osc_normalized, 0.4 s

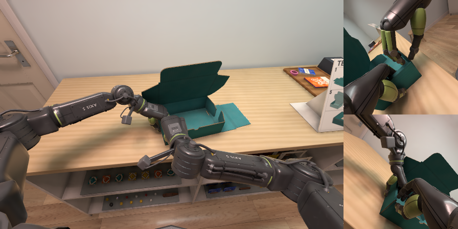R 431 97 936, 44 14 -89, 79 41 45, 12, tips 15 35 123, 21 61 124, 4 61 125, -12 58 122, -28 60 110. L 487 139 876, 2 -12 -99, -29 95 -12, 6, tips 15 -37 124, 21 -59 126, 4 -57 125, -13 -54 122, -27 -59 109. Base. Head 12 46. Camera 100 17 1382, 68 14 -72, 20 -98 0

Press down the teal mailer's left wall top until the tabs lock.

[0.000, 0.000, 0.000, 0.000, 0.000, 0.000, 0.82, 0.000, 0.000, 0.000, 0.000, 0.000, 0.000, 0.000, 0.000, 0.000, 0.000, 0.000, 0.000, 0.000, 0.000, 0.000, 0.000, 0.000, 0.000, 0.000, 0.000, 0.000, 1.00, 0.000, 0.003, 0.006, 0.001, -0.007, 0.002, 0.000, 0.000, 0.000, 0.000, 0.000, 0.000, 0.000, -0.007, 0.000, 0.000, 0.000, 0.000, 0.000, 0.000]
